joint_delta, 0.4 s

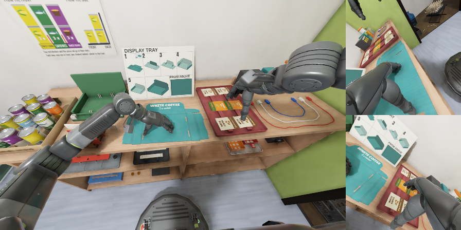R joints -6 127 18 131 87 -49 63, 404 -275 197, 0 0 -100, 100 0 0, 96, tips 15 -12 123, 21 106 124, 4 106 125, -13 107 122, -28 104 102. L joints 56 31 -54 103 78 -77 -28, 431 40 12, 0 1 -100, -7 100 1, 96, tips 13 14 122, 23 -120 117, 2 -124 121, -13 -118 118, -31 -112 97. Torso joints 259. Base. Head -5 44. Camera 108 -8 496, 67 -6 -74, -9 -100 1

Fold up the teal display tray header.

L498500497503498498503500t501500500i500500500m503502502r500500500l500500500 B500500500
